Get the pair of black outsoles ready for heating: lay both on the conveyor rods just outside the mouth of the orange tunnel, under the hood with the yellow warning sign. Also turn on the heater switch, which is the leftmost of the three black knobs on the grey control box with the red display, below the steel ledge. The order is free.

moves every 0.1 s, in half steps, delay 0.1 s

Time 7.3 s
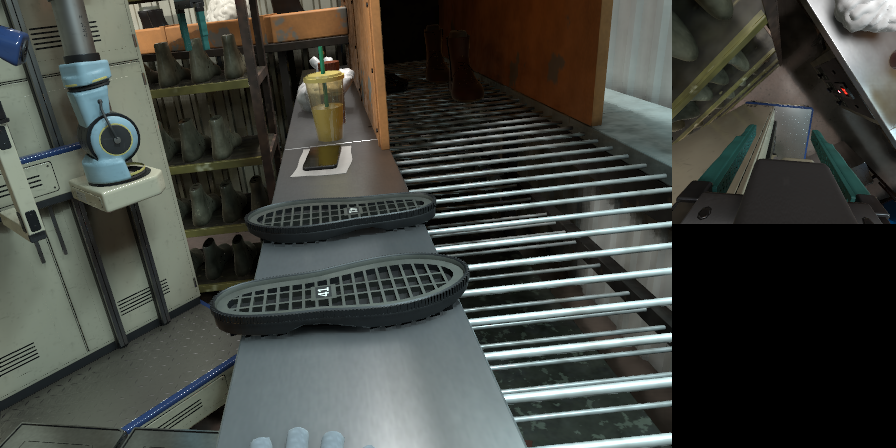C523 R401527635500600499573500431080e358462556

hold
R506512500503500500500
R518532501510500498500
R531554499514500497500
R538570498520500497500
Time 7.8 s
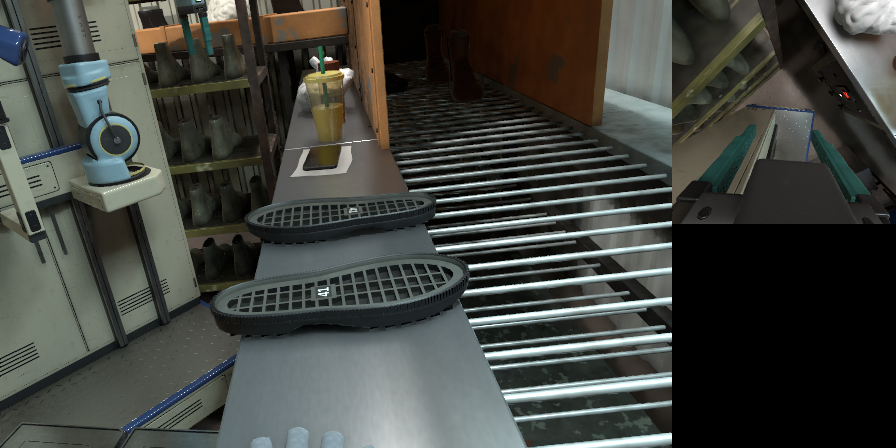C523 R404532635501600504573502431080e357462556

R544580498523500497500
R551586496522500494500
R554590499524502492500
R554592502524502492474
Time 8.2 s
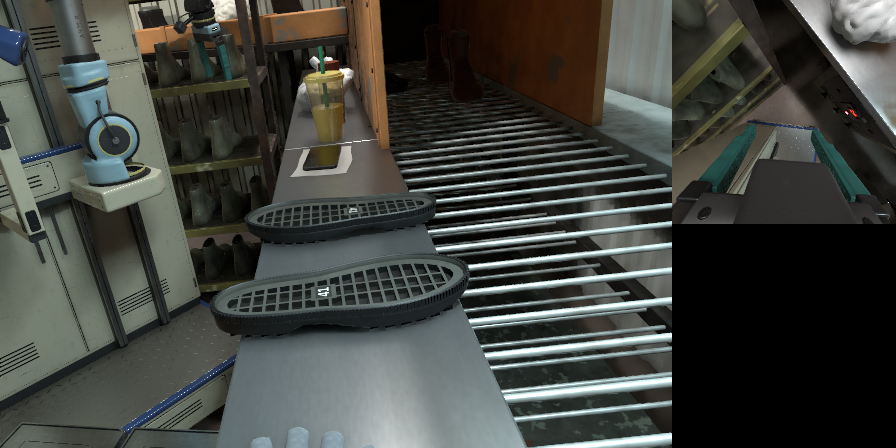C523 R414550635504598519573511432080e357462554

R551592502522502491500
R545592502520504488500
R545594499518506487500
R548594499515508487500
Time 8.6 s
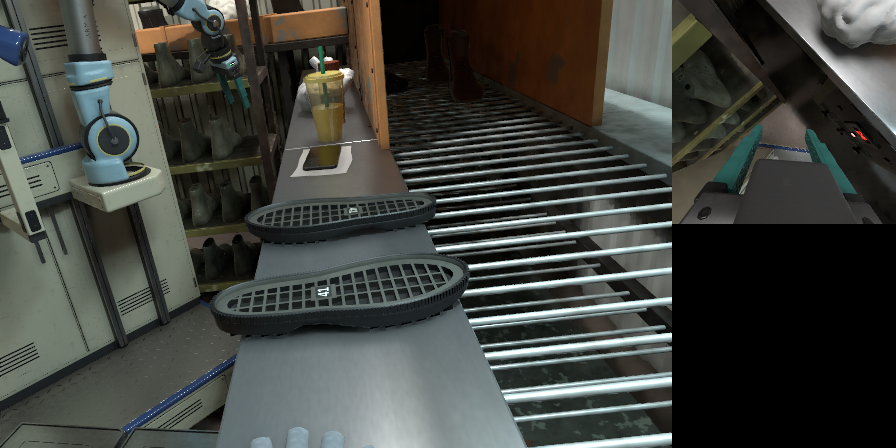C523 R425570635511593534572516433058e363462558

R551596499512510484500
R547594500507512481500
R545596499502516480500
R545598499501518479500
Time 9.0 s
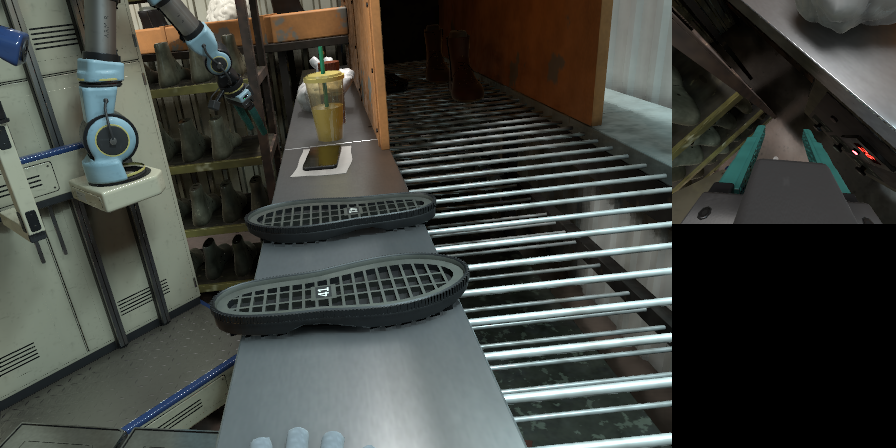C523 R434588635523589539569514429054e378465566

R544598498498520479500
R542600499495522476500
R537598496492522473500
R529594489488524475500e580582599
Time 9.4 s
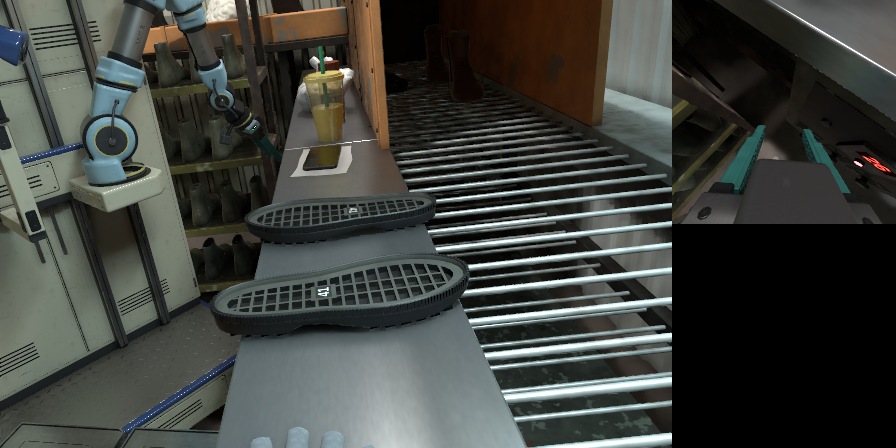C523 R445613634545584531557500418054e401475579

R522586488487526476500
R517578485484526476500
R512570487481524476500
R507562487480524478500
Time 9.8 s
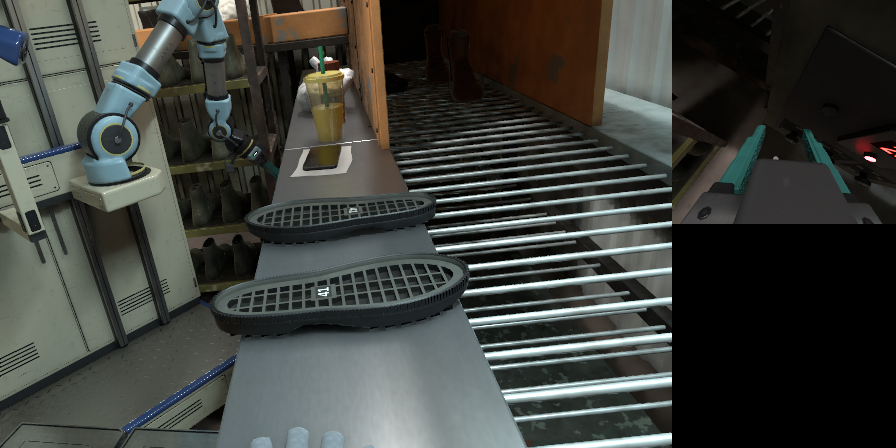C523 R450631631563577512540481410054e415492600

R505556489481524479500
R503554489480526481500
R501548490478524482500e500586566
R500542492480522483500e514584546
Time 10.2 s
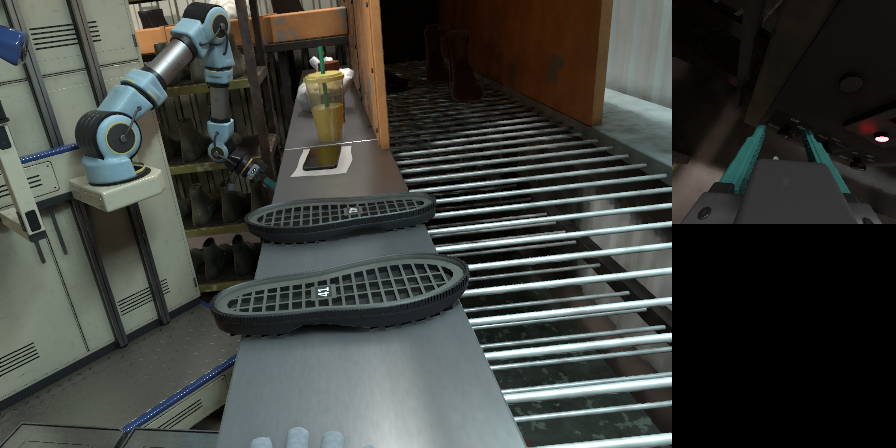C523 R451642628573568492522465409054e415510619

R500534492483520486500e519572529
R500524494487516490500e515556519
R500516494491510492500e513540510
R501510496496506496500e514526503
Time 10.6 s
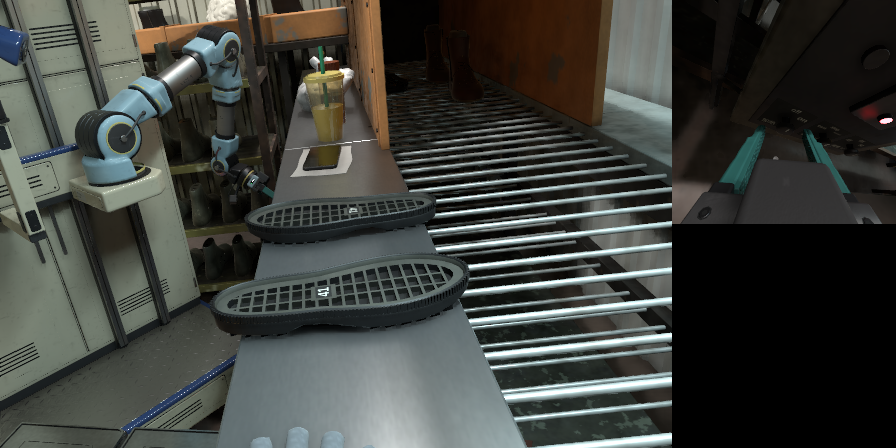C523 R451650627576558472505452412054e418525627

Re513514498
hold
hold
R501500499499500499500
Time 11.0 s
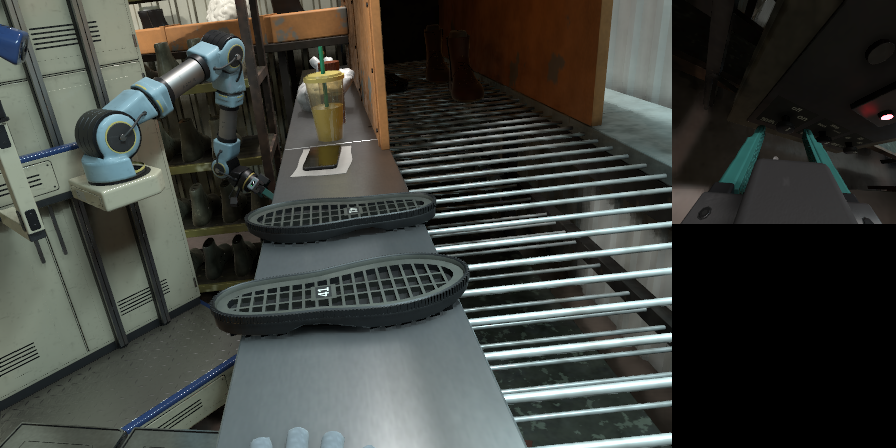C523 R451651626577556469501450413054e420529627

R510508493494498497500
R520516488489496495500
R525520485487496493500
R527520487487496493500
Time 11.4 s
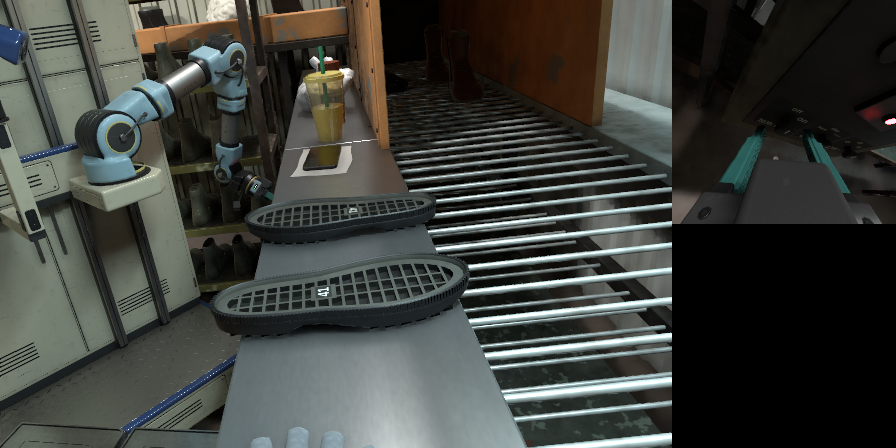C523 R454654624579552467501445416054e420532628

R521516490491496495500
R513510493493498496500
R507504496
R503500497
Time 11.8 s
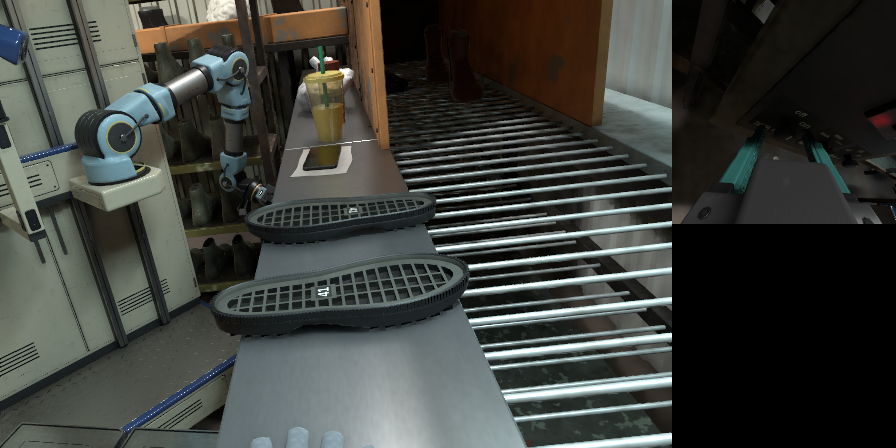C523 R458657622581547465501440420054e420539630

hold
R500498500500500500460
R500500500500500500460
R500500500500500500460
R499498499500500500460
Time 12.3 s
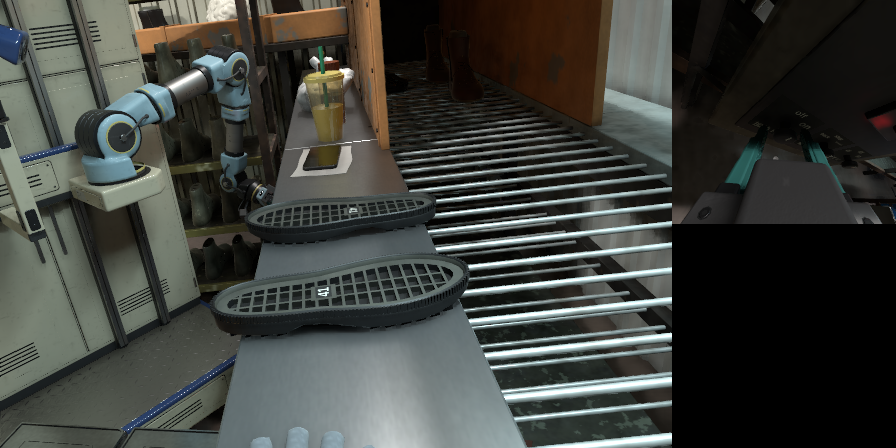C523 R458657622581547465501439421043e421539630

R499498501501498501466
hold
R499500501506500500500
R499500501514500500500
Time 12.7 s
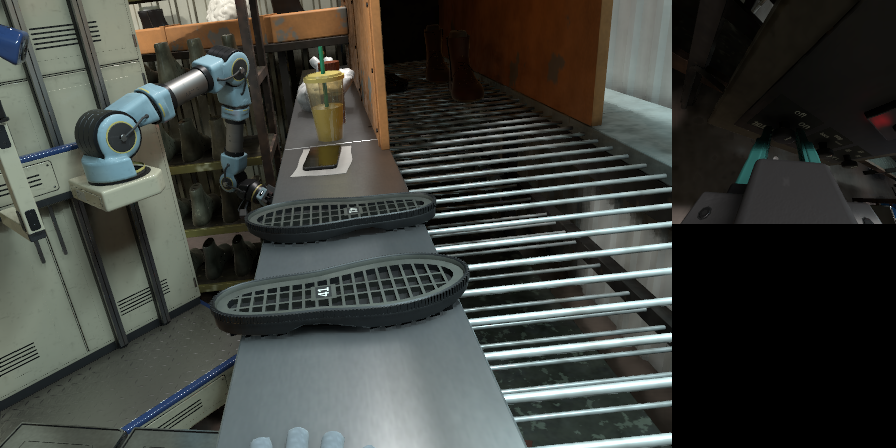C523 R458657622581547465501439420034e421539630

R500500503524500501500
R499500504533500501500
R499500504538500501500
R499500504540498502500
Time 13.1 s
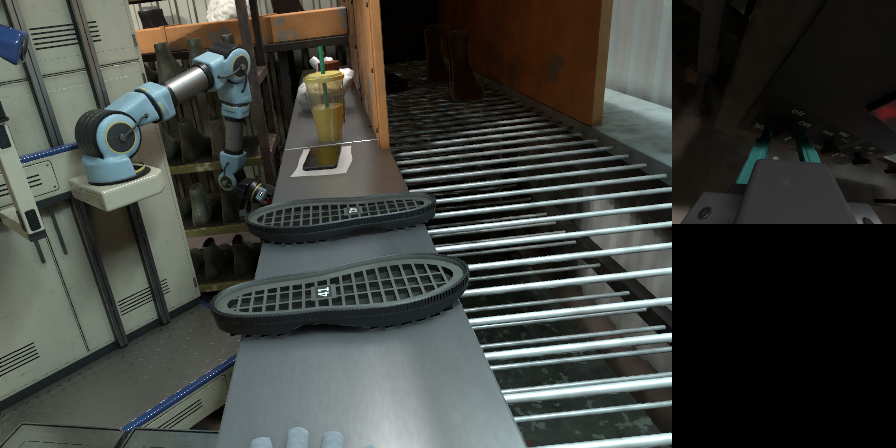C523 R458657622581551471501450413034e423536628

R497500506540498502500
R497500506540498502500
R497500506540498502500
R497500506540498502500e533502465
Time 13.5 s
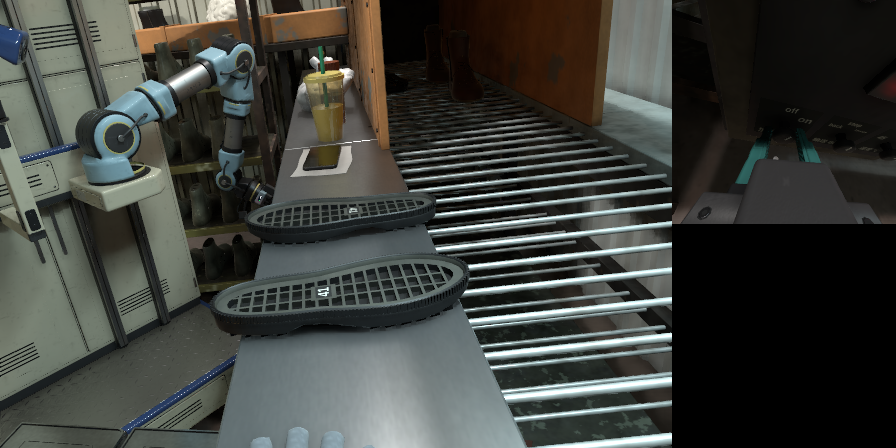C523 R458657622581557487501477403034e427533622

R499500507540498502500
R499500507540498502500
R497500509538498501500
R497500509537498502500
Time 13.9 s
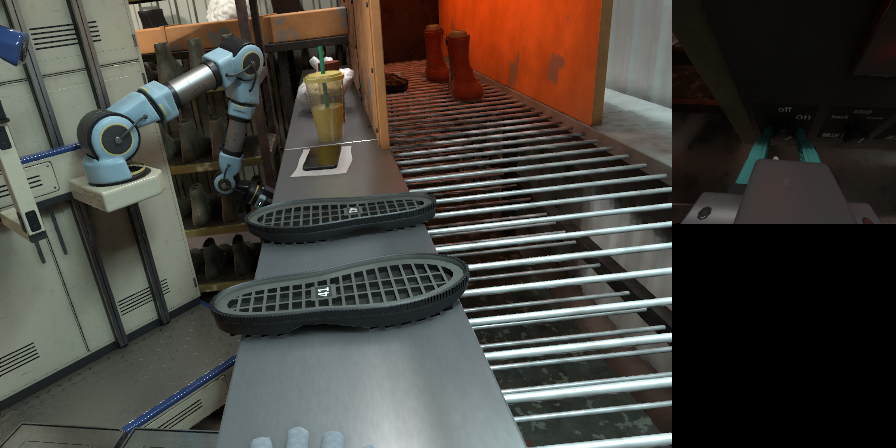C523 R458657623581559506500510400034e434534615

R499500507534498502500
R499500507530498501500
R499500507521498501500
R499500507514496500500
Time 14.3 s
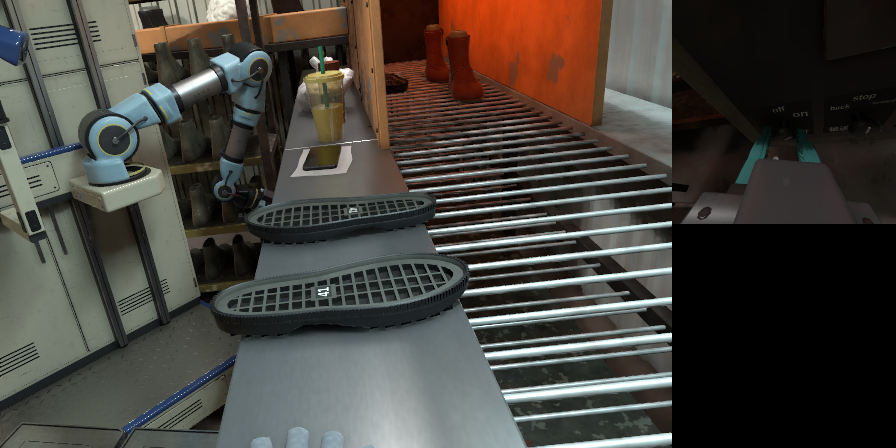C523 R458657623581556519500532405034e440538609

R499500507508496500500
hold
hold
R500498500500500500500
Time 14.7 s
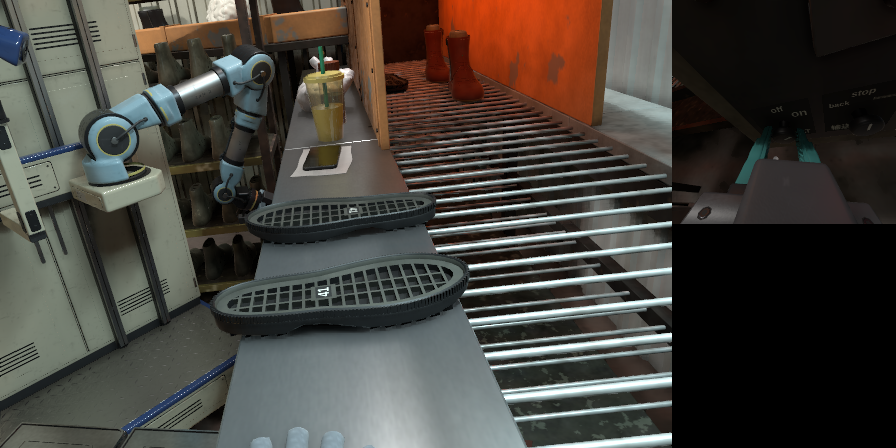C523 R458657623581554523500539408034e441540608

hold
hold
hold
hold
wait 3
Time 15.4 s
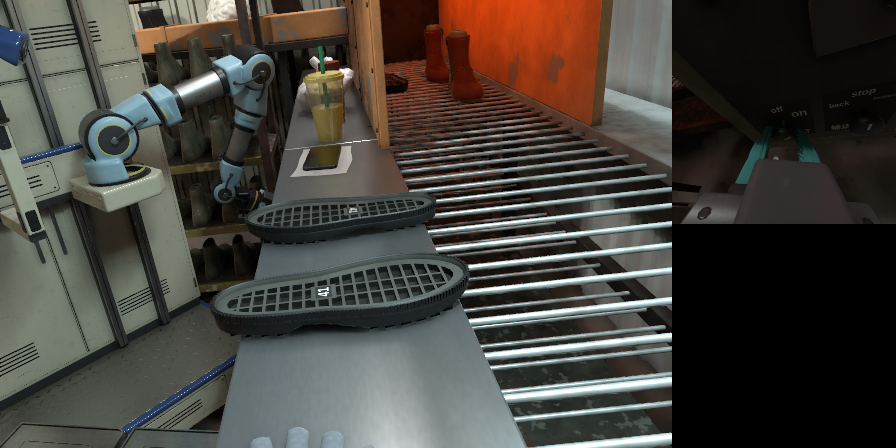C523 R458657623581554523500539408034e441539608

R500498500500500500522
hold
hold
hold
hold
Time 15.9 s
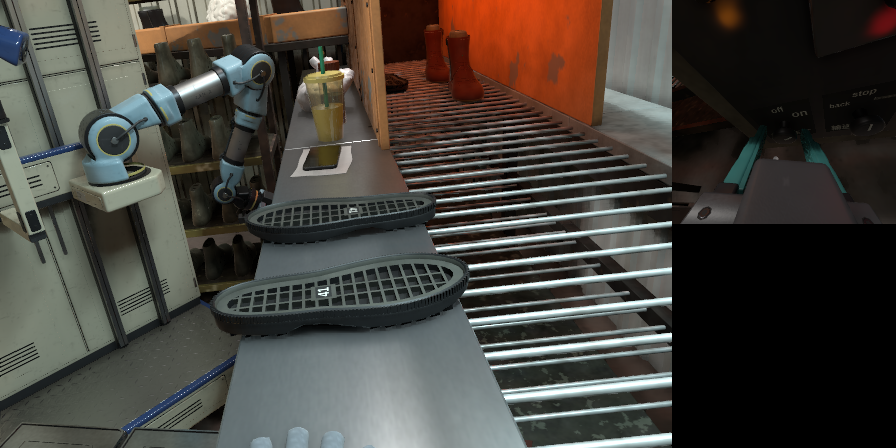C523 R458657623581554523501539408053e441539608

R486492497503498500500
R466480495504498501500
R457464487500498508500
R463452475492500520500
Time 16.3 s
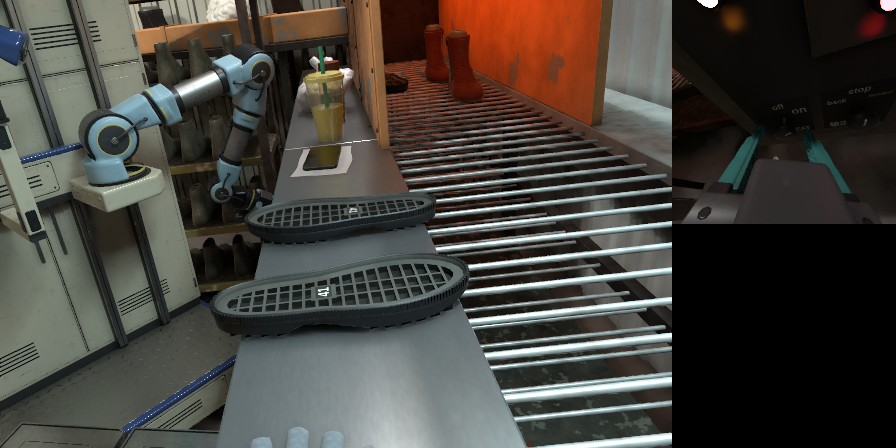C523 R455655623580554525501540408056e441539608

R478450471486498529500
R497456469484496534500
R505456463484496537500
R506452456485496539500
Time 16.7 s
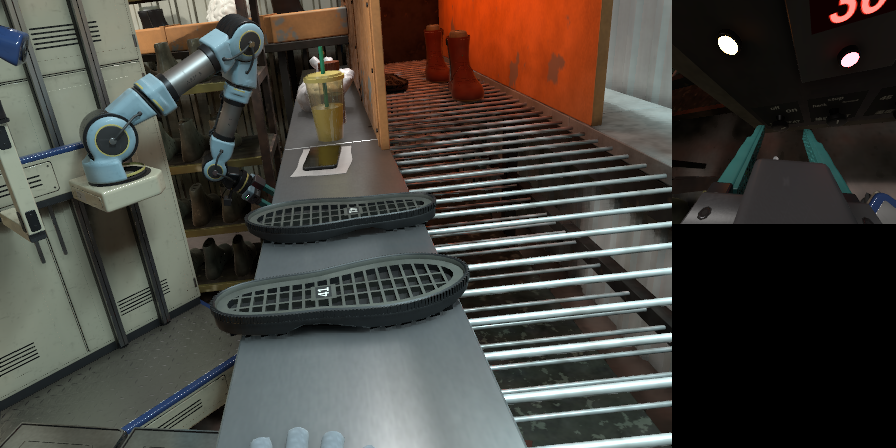C523 R450645617568570521496532405056e437516598

R500446445488496538500
R499438432489494537500
R498434424492494534500
R500430417494494530500
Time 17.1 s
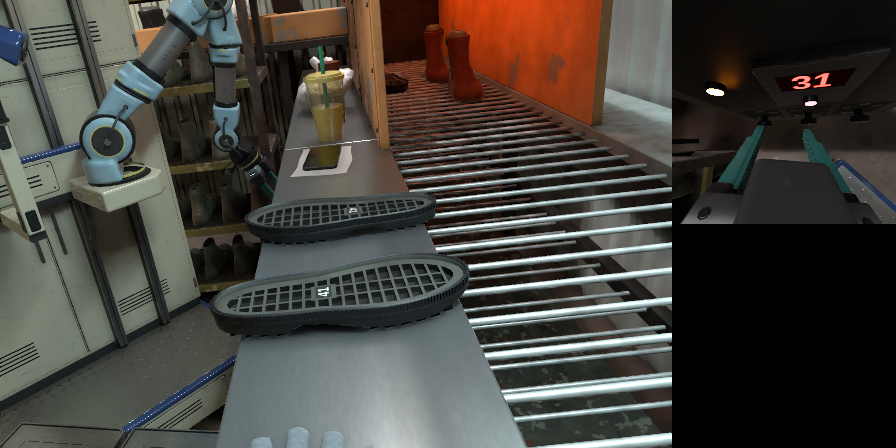C523 R450634605545588516492521403056e425490577

R501430409495496526500
R501430407498498520500
R501432404497498514500
R502438402496498513500
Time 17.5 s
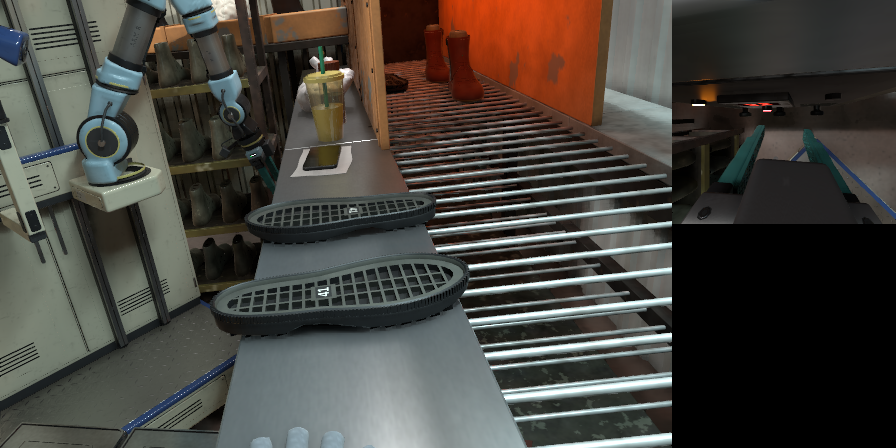C523 R450619587528595514491517402056e407474561

R505440402497498511500
R506440401499498507500
R505440399499500504500
R504442401500500503500
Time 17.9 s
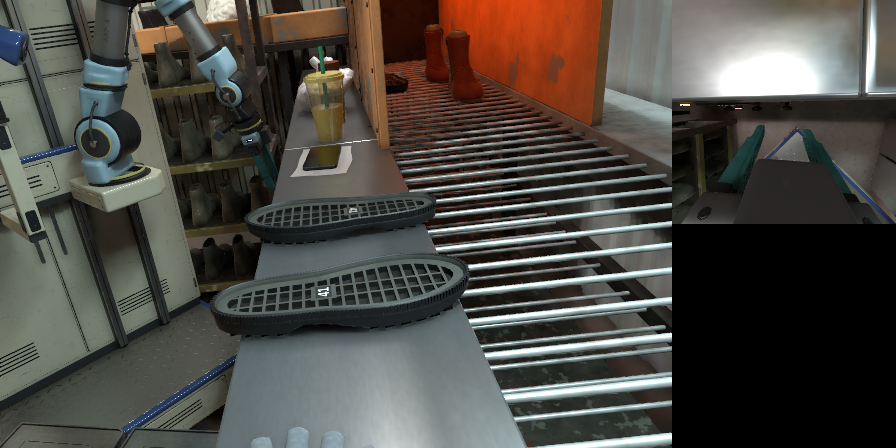C523 R450606566520597513492515401056e391467550

R501446398
R501446398500500500500
R501446398500500497500
R502450400501500496500
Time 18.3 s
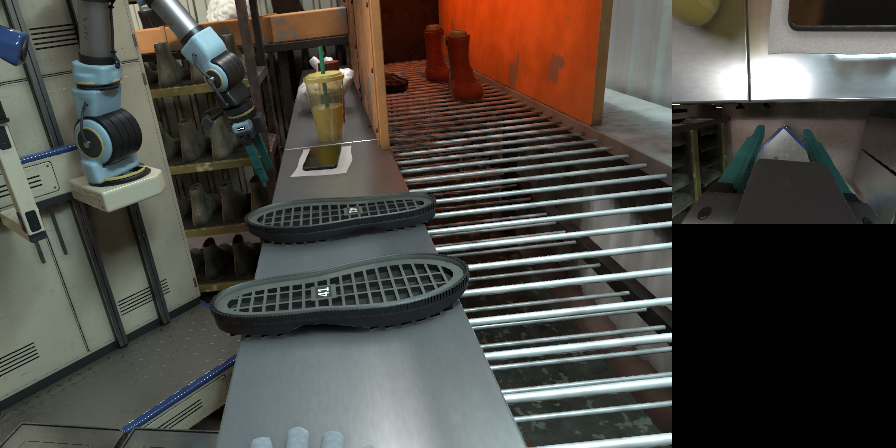C523 R451593544519597514492516402056e379464547

R510452397503500494500
R518452395501500493500
R525456396503500491500
R529460398503500491470
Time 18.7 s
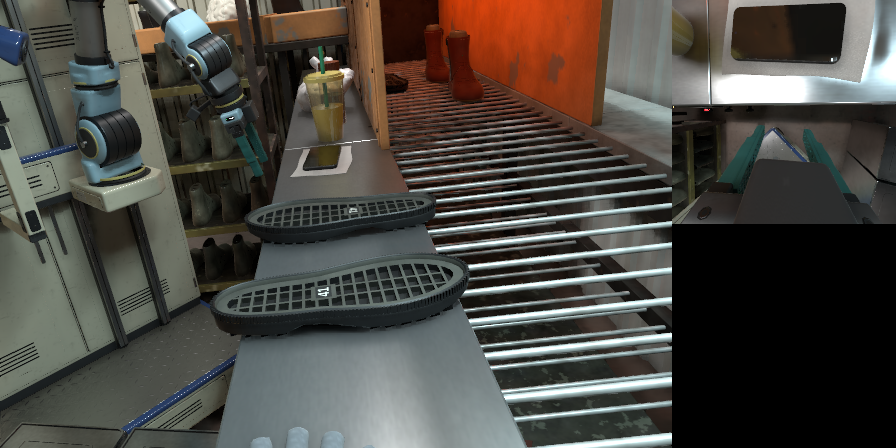C523 R452584524523596516493518402056e376464543

R532464397503500489500
R537466397503500489500
R542470396504500487500
R544472393504500487500
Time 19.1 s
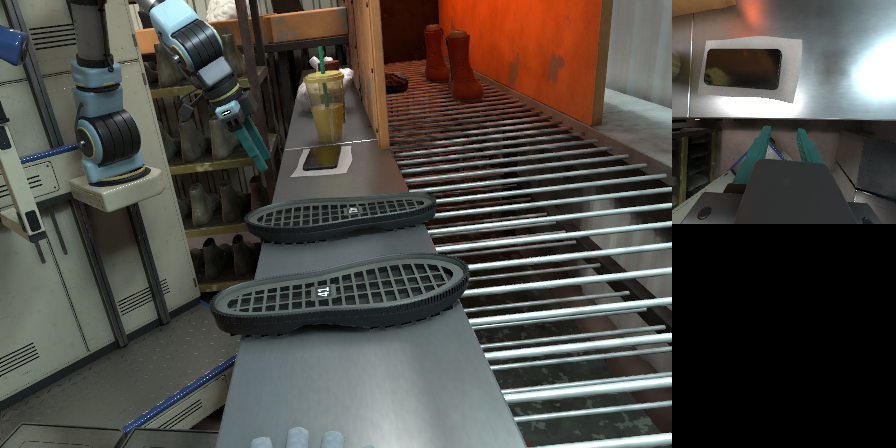C523 R458576502530594518495520402038e381466535

R543474394503500486500
R544476393504500484500
R546478392504500482500
R547482396504498482500
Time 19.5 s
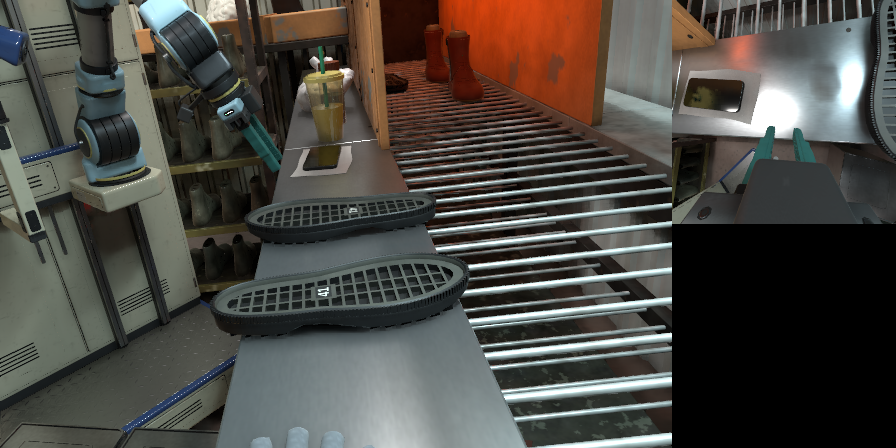C523 R469569476540589521497524403026e390472522

R547484396504498482500
R547486399504500482500
R549488400502500480500
R552494400504500479500
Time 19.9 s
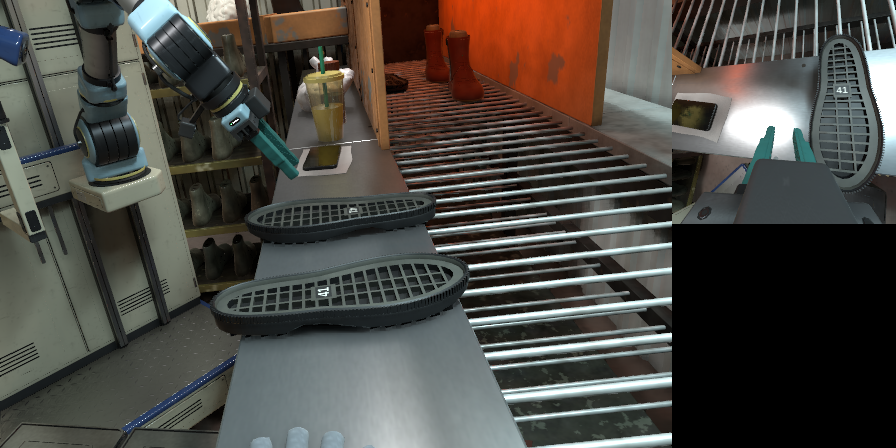C523 R479566453551583524502527404026e396482505

R552498400504498479500
R549502400502500477500
R545504413501500479500
R532504431502500483500
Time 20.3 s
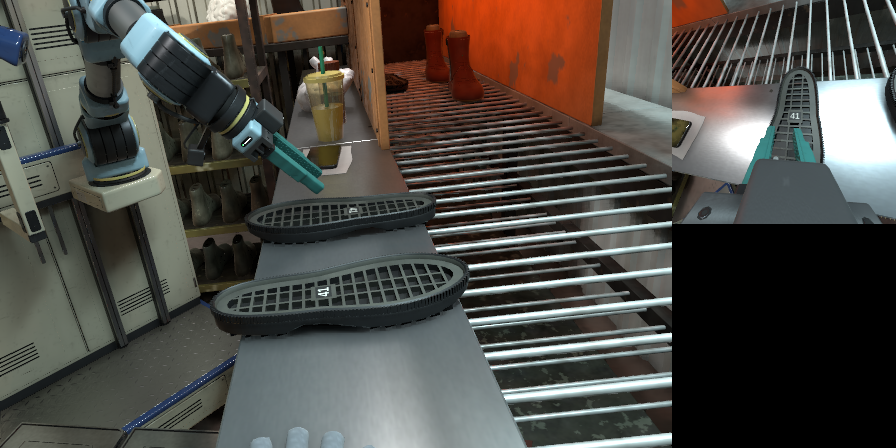C523 R490565431562574527507529405026e401499487

R523502453501500487500
R512500470500502492500
R507498487
hold
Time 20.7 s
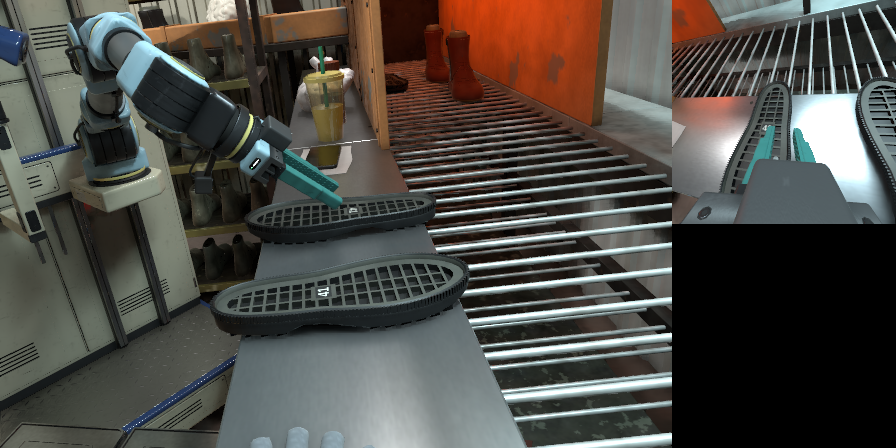C523 R495566420568567528510529405026e404512477

hold
hold
hold
hold
R499496501
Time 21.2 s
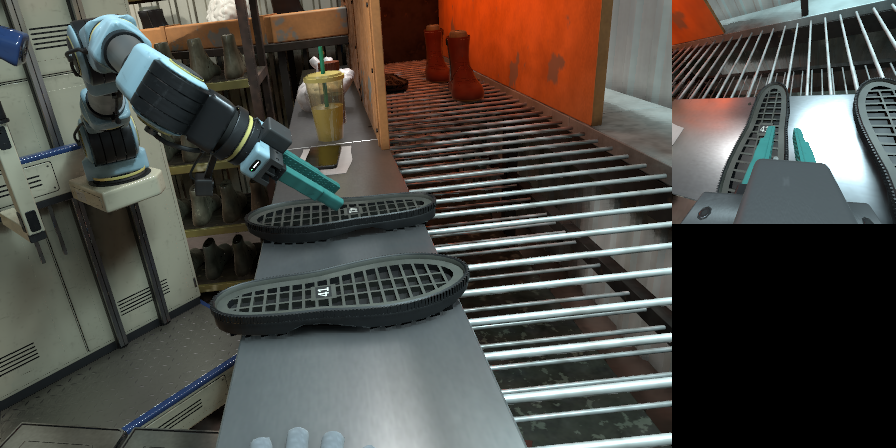C523 R495566419569567527510529405026e404512477

hold
hold
R501502501
R506516506501498499500
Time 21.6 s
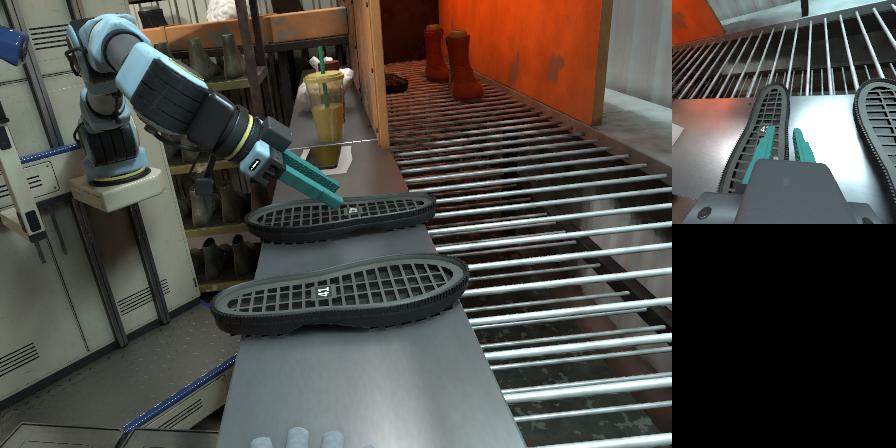C523 R495566419569567527510529405026e403512477

R512530511501496499500
R510538510
R507536507
R503528503
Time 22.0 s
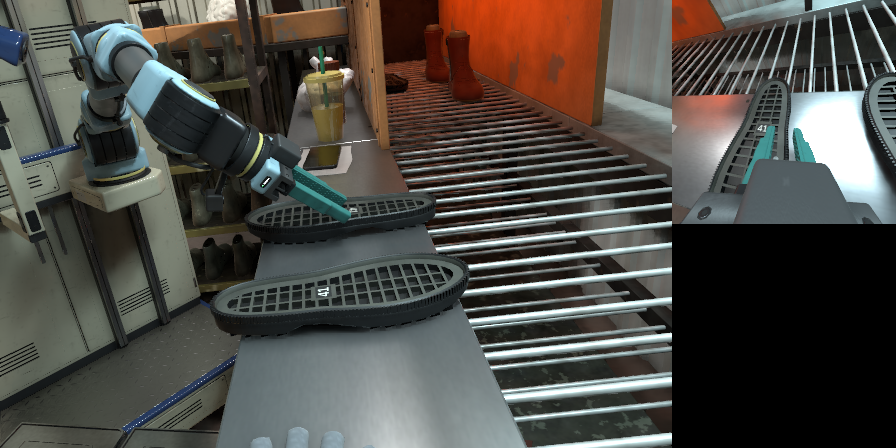C523 R497573421569566529512529405026e405514476

R500518503
R499508501
hold
hold
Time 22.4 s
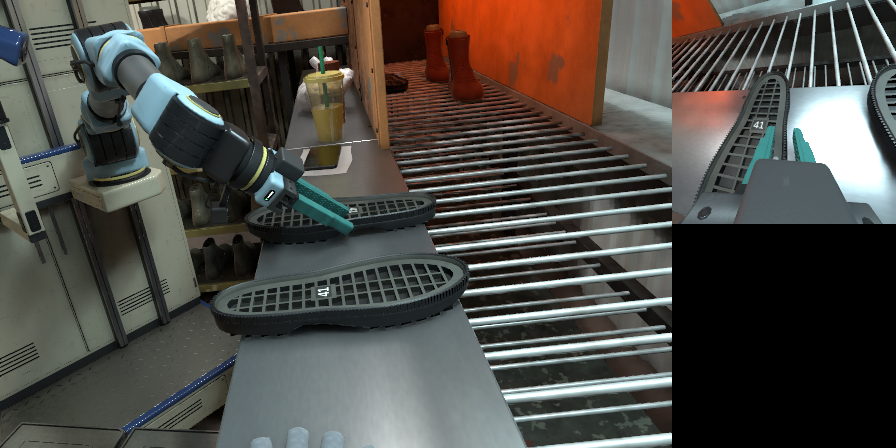C523 R497577421569566529512529405026e405515476

R499498501500500500474
hold
R500498500
hold
hold
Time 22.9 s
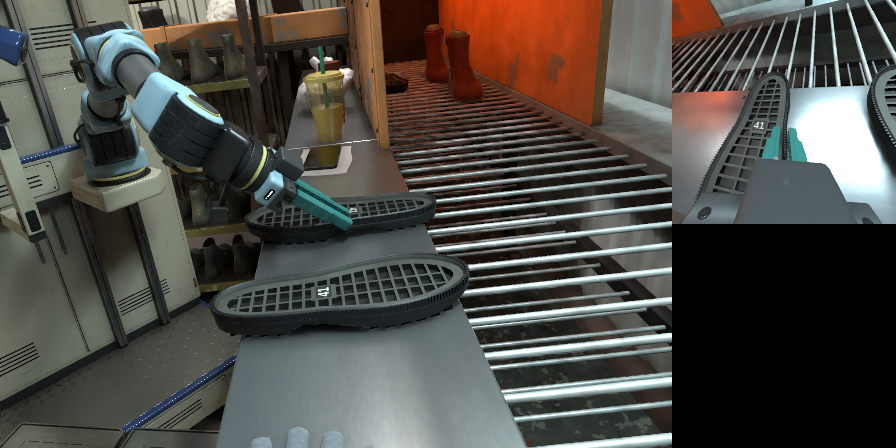C523 R497576421569566529512529405011e405515476

hold
hold
hold
R502488504
R506470506
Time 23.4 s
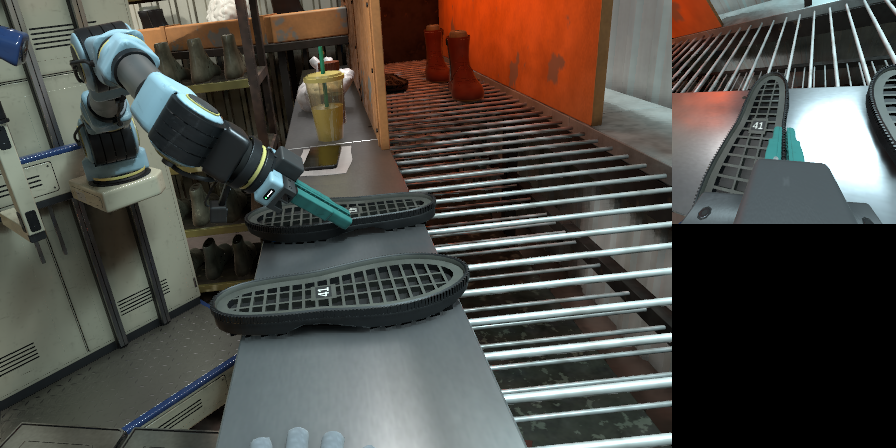C523 R497576421569566529512529405006e405515476

R520452514500504500500
R537448525501508499500
R559464540501516499500
R575484549500520500500
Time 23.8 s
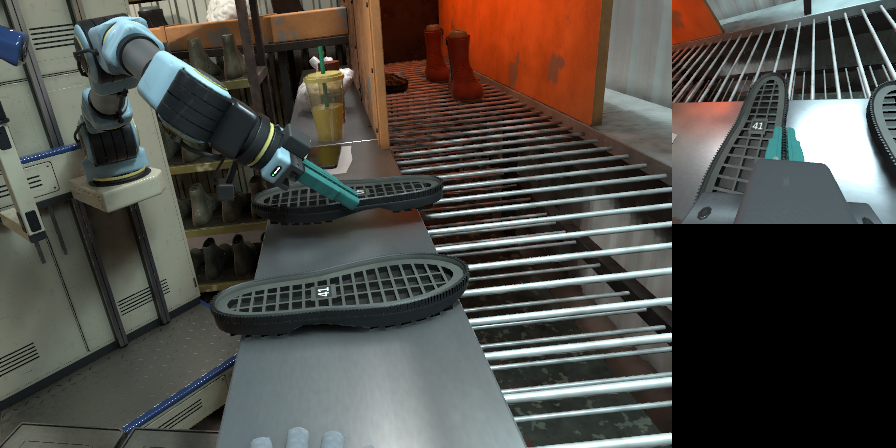C523 R502569424570566527509529405006e406511479

R582498556500522500500
R582502559503524500500
R582500559503524500500
R585500559500524500500
